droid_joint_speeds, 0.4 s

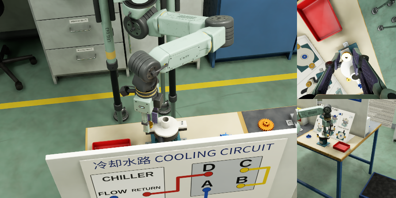R joints -47 105 74 101 71 103 61, 696 -54 122, 0 0 -100, -87 50 0, 33. Torso joints 556. Camera 1504 -140 1115, -67 8 -73, 17 98 -5

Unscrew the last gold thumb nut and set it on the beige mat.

[-0.02, 0.03, 0.02, 0.01, -0.02, -0.03, 1.99, 0.72, -0.001]
